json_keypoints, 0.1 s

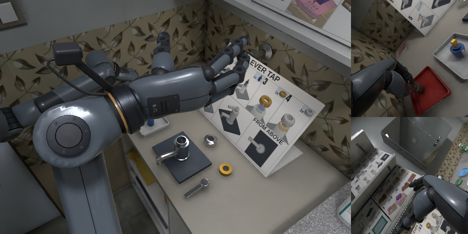R 536 76 579, 57 82 7, 82 -57 2, 96, tips 17 -13 122, 29 106 123, 6 107 125, -18 107 121. L 446 617 74, -4 20 -98, -96 -29 -2, 2, tips 17 -37 123, 24 -57 125, 6 -54 124, -13 -42 57. Camera 409 -247 780, 18 67 -72, 96 -26 0
{"right": {"points": [467.9, -22.9, 570.6, 488.3, 108.6, 578.2, 583.6, 42.4, 580.6], "thumb": [16.8, -12.6, 122.0], "index": [29.1, 106.0, 123.5], "middle": [5.6, 106.9, 124.6], "ring": [-18.0, 106.8, 121.1]}, "left": {"points": [451.3, 593.4, 191.4, 435.7, 614.2, 73.8, 456.3, 620.4, 74.1], "thumb": [17.2, -37.5, 123.1], "index": [24.4, -56.8, 124.6], "middle": [5.6, -54.1, 123.9], "ring": [-13.5, -42.2, 57.1]}}

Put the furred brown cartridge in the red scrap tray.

{"right": {"points": [468.0, -23.0, 570.6, 488.2, 108.5, 578.2, 583.6, 42.6, 580.7]}, "left": {"points": [450.9, 591.5, 185.1, 436.0, 612.6, 67.5, 455.2, 618.4, 67.8], "thumb": [18.1, -45.2, 120.9], "index": [23.5, -51.3, 122.6], "middle": [5.6, -49.9, 121.8], "ring": [-13.2, -41.4, 57.5]}}
